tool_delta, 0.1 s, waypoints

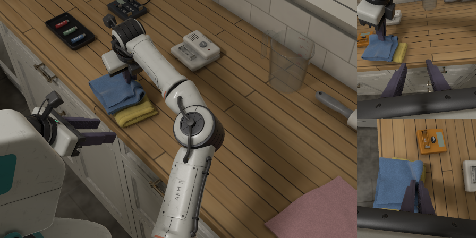R -164 946 991, -11 90 42, 89 -10 45, 8. L -209 893 755, 55 65 53, 70 0 -71, 50. Camera 1033, -2 75 66, 100 3 0

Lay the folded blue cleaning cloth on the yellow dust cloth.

R492523513493500497496 L501500501500500501500
